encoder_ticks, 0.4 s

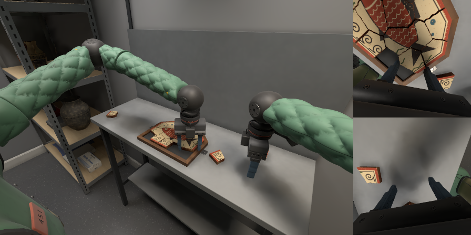R joints 113 62 -110 122 99 -85 130, 646 -309 867, 0 0 -100, -95 -30 0, 83. L joints 107 21 -103 115 -79 78 -53, 610 -88 850, 0 0 -100, 59 -80 0, 63. Torso joints 474. Base. Camera 186 -370 1286, 67 54 -51, 62 -79 -2
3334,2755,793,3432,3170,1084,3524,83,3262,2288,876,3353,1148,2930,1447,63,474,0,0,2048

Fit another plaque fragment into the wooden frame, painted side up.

3334,2755,793,3432,3170,1084,3524,83,3260,2289,876,3350,1148,2929,1444,53,474,0,0,2048
